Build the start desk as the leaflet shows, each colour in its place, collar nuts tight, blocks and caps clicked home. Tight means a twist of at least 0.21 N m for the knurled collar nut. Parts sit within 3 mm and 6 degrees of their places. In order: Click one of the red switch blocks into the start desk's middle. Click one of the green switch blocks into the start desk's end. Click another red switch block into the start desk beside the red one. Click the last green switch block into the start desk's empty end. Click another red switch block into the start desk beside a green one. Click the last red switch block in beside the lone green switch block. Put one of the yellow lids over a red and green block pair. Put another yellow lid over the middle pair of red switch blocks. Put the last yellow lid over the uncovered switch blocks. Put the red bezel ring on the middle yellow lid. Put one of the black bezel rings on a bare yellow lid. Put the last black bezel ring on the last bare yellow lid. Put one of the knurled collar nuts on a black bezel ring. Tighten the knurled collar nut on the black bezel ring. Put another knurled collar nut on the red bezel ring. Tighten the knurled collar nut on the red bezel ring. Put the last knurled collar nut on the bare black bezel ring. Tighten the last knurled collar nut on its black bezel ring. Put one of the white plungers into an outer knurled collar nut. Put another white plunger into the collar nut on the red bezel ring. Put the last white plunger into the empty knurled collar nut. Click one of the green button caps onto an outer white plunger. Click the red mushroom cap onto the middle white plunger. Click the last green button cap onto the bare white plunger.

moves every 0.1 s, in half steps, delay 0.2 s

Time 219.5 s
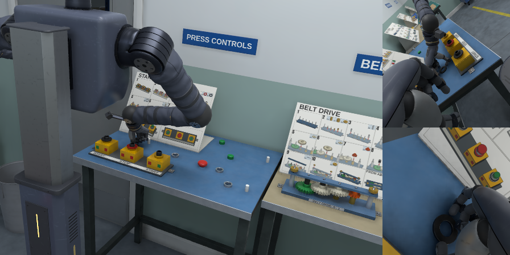C522 R453672610499600501519499598026t516518607i516575608m506543574r490540566l479539559e516604545 L369629632523596486417526549019t515477625i515430625m506457574r490459566l478461559e306567588

Rt500500499i500498499
Rt500503499i500496499m500500497r500500497l500500498
hold
Rt501504499i501496499m500500497r500500497l500500497
Rm500500497r500500497
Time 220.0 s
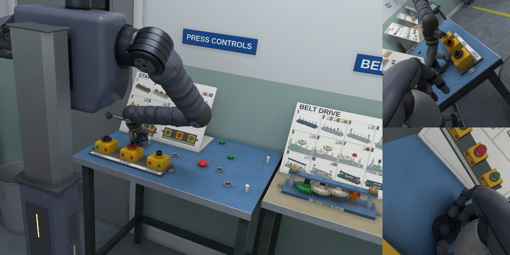C522 R453672610499600501519499598024t516519607i517572608m506544572r490540565l479539558e516604545 L369629632523596486417526549019t515477625i515430625m506457574r490459566l478461559e306567588

Rm500500497r500500497l501501498
Rm500500497r500500497l501501498
R500500500
R500496500m500500497r500501498l500500498
R500490500
R499484502
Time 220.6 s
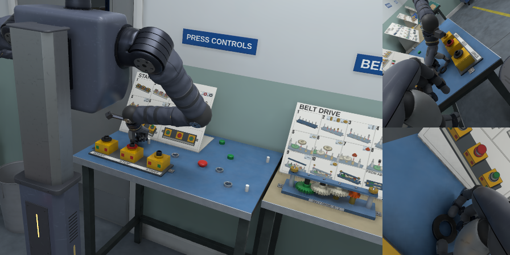C522 R453672610499600501519499598023t517520607i517573608m506544568r490540560l479540554e516604545 L369629632523596486417526549019t515477625i515430625m506457574r490459566l478461559e306567588

R500482500t499503499m500501499r499501499l500501499
R500480500
R502486501
R500492500
hold
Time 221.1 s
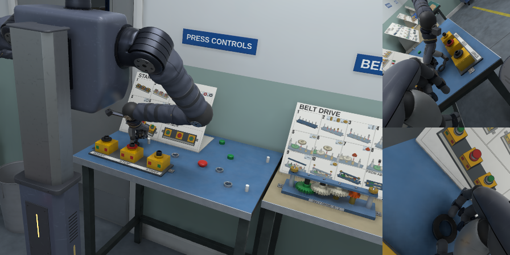C522 R453668610499600501519499598024t517520607i517573608m506544565r490542558l479541553e517603545 L369629632523596486417526549019t515477625i515430625m506457574r490459566l478461559e306567588

hold
hold
R500484500
R503466499
R508452493500498500500e522480505
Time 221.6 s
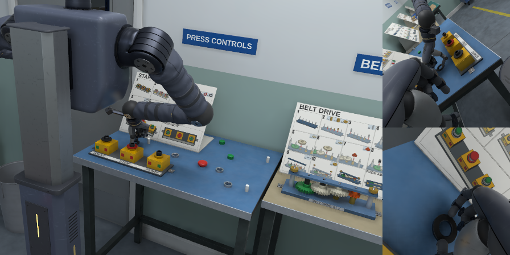C522 R453667610499600500519500598024t517520607i517573608m506545565r490542558l479541552e517603545 L369629632523596486417526549019t515477625i515430625m506457574r490459566l478461559e306567588

R516444483498496499500
R525446470499492497500
R531456458500488500500
R538466450500486500500
R542476443500484500500e560468455
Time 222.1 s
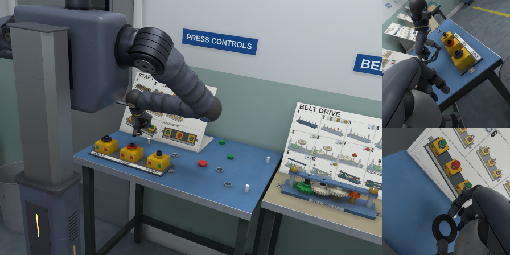C522 R457653605500600501514499599024t517520607i517573608m506545565r490542558l479541552e524598544 L369629632523596486417527549019t515477625i515430625m506457574r490459566l478461559e306567588

R542486438500484500500
R543494437499484502500
R542500434499482502500
R542502434500482500500
R541502436500484500500
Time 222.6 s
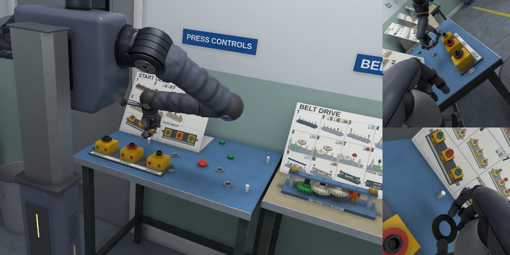C522 R469648589499600501499499600024t517520607i517573608m506545565r490542558l479541552e540590530 L369629632523596486417527549019t515477625i515430625m506457574r490459566l478461559e306567588

R539504439500486500500e536456436
R534506444500488500500
R533506452499492502500
R525510461497496501500
R517512473
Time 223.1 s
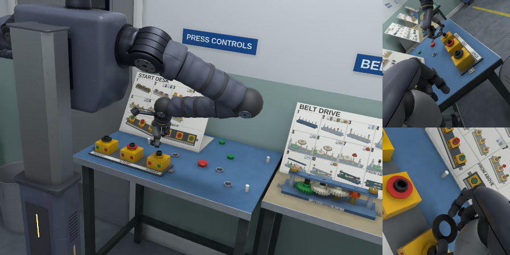C522 R479649573500600502485498599024t517520607i517573608m506545565r490542558l479541552e551579512 L369629632523596486417526549019t515477625i515430625m506457574r490459566l478461559e306567588

R510512485
R506510494500500500500
R503506499
hold
hold
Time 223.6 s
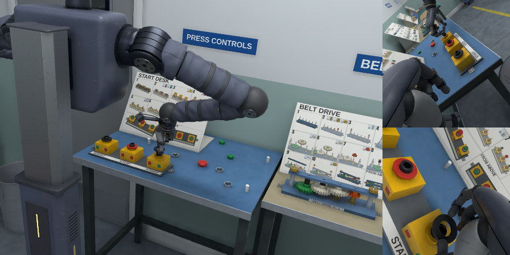C522 R483652567499600501484499599024t517520607i517573608m506545565r490542558l479541552e553576504 L369629632523596486417526549019t515477625i515430625m506457574r490459566l478461559e306567588

R500502500
R500504500501500503500
R498506499
R499506497
R500506500
R500508500
